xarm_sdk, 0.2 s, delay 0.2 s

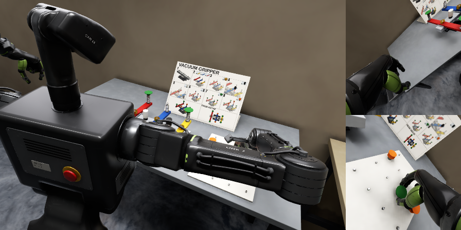R 377 -480 30, 0 0 -100, 98 19 0, 37, tips 15 19 124, 24 70 126, 6 73 125, -10 40 67, -21 39 60. L 331 420 266, 0 0 -100, -94 34 0, 20, tips 15 -22 124, 15 -71 125, 7 -44 74, -10 -40 66, -21 -39 60. Base. Camera -359 -344 660, 83 18 -53, 25 -97 6
right.set_servo_cartesian([377.2, -480.0, 30.2, 179.9, -0.2, 101.0])
right.set_gripper_position(332)
right.move_thumb(14.9, 18.9, 124.5)
right.move_index(23.7, 70.3, 125.9)
right.move_middle(6.2, 72.5, 125.4)
right.move_ring(-10.0, 40.2, 66.6)
right.move_little(-21.4, 39.4, 60.1)
left.set_servo_cartesian([330.5, 420.2, 266.0, 180.0, -0.1, -109.7])
left.set_gripper_position(181)
left.move_thumb(15.2, -22.2, 124.1)
left.move_index(15.3, -71.4, 125.3)
left.move_middle(6.6, -43.7, 73.9)
left.move_ring(-9.9, -40.1, 66.1)
left.move_little(-21.1, -39.5, 59.6)
base.move(0.0, 0.0, 0.0)

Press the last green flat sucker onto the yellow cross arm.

right.set_servo_cartesian([377.5, -479.2, 38.6, 179.9, -0.2, 101.0])
right.set_gripper_position(193)
right.move_thumb(15.4, 25.2, 124.0)
right.move_index(23.7, 69.4, 125.1)
right.move_middle(6.2, 71.3, 124.4)
right.move_ring(-10.0, 40.2, 62.5)
right.move_little(-21.4, 39.4, 57.5)
left.set_servo_cartesian([330.5, 420.1, 266.1, 180.0, -0.1, -109.7])
left.set_gripper_position(179)
left.move_thumb(14.5, -22.3, 124.1)
left.move_index(15.1, -71.8, 125.1)
left.move_middle(6.6, -43.5, 73.9)
left.move_ring(-9.9, -40.0, 66.2)
left.move_little(-20.8, -39.5, 59.7)
base.move(-0.1, 0.0, 0.0)
